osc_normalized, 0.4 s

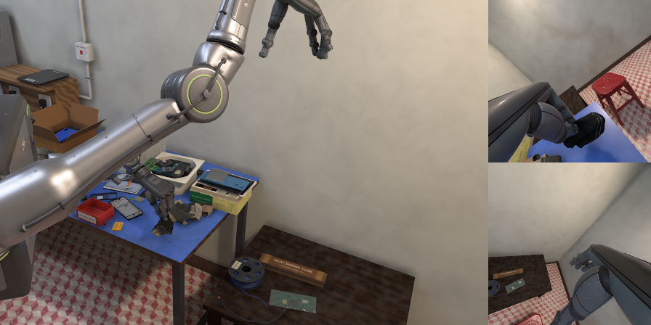R 739 33 818, 0 0 -100, 100 0 0, 114, tips 18 -13 147, 25 124 148, 5 125 149, -15 125 145, -33 123 122. L 491 427 106, 18 -19 -97, -64 72 -26, 0, tips 18 -46 149, 20 -62 150, 7 -53 75, -12 -51 67, -26 -50 60. Camera 302 -856 1054, 31 82 -48, 94 -32 7

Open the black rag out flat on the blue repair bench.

[0.000, 0.000, 0.000, 0.000, 0.000, 0.000, -1.00, 0.000, 0.000, 0.000, 0.000, 0.000, 0.000, 0.000, 0.000, 0.000, 0.000, 0.000, 0.000, 0.000, 0.000, 0.000, 0.004, -0.015, -0.069, -0.230, -0.206, 0.012, 1.00, 0.000, 0.000, 0.000, 0.000, 0.000, 0.000, 0.000, 0.000, 0.000, 0.000, 0.000, 0.000, 0.000, 0.000, 0.000]
